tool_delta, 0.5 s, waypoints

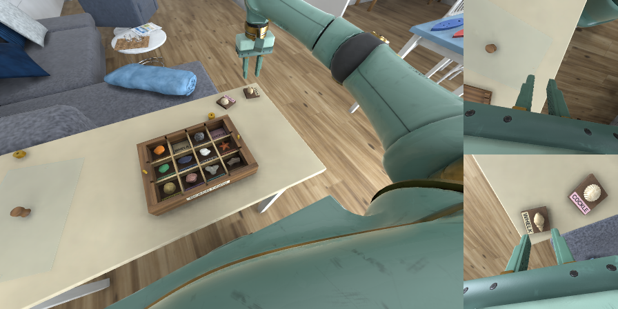R 71 341 544, 0 100 1, -97 0 -24, 35. L -466 253 -55, 0 100 0, 46 0 -89, 22. Base. Camera 1230, 0 86 50, 100 0 0

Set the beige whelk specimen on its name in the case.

R501498564499500502500 L500500500 B500500500
